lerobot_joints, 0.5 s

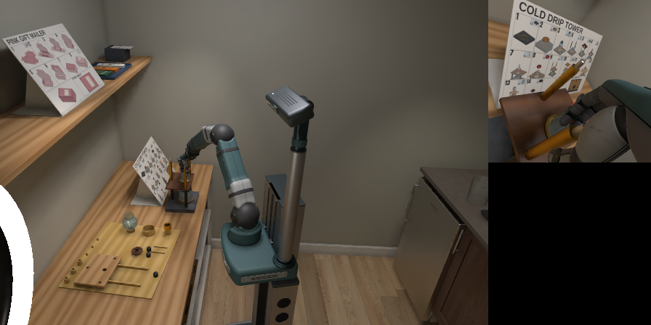R joints 73 34 93 16 -1, 258 -611 263, -1 -1 -100, 30 -95 1, 31, tips 15 24 124, 23 70 125, 6 70 125. Torso joints 706. Base. Camera 357 1150 1252, -21 -86 -47, -98 22 4
{"j1.pos": 73.3, "j2.pos": 33.8, "j3.pos": 92.7, "j4.pos": 16.2, "j5.pos": -0.9, "grip.pos": 32, "thumb_x.pos": 14.9, "thumb_y.pos": 23.8, "thumb_z.pos": 124.3, "index_x.pos": 23.5, "index_y.pos": 69.6, "index_z.pos": 125.4, "middle_x.pos": 5.9, "middle_y.pos": 69.9, "middle_z.pos": 125.5, "t1.pos": 706.3, "forward.pos": 0.0, "left.pos": 0.0, "turn_left.pos": 0.0}

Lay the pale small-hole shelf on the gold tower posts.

{"j1.pos": 72.7, "j2.pos": 29.5, "j3.pos": 90.8, "j4.pos": 22.3, "j5.pos": -0.8, "grip.pos": 50, "thumb_x.pos": 14.9, "thumb_y.pos": 11.8, "thumb_z.pos": 124.3, "index_x.pos": 23.5, "index_y.pos": 81.6, "index_z.pos": 125.4, "middle_x.pos": 5.9, "middle_y.pos": 81.4, "middle_z.pos": 125.5, "t1.pos": 706.3, "forward.pos": 0.0, "left.pos": 0.0, "turn_left.pos": 0.0}
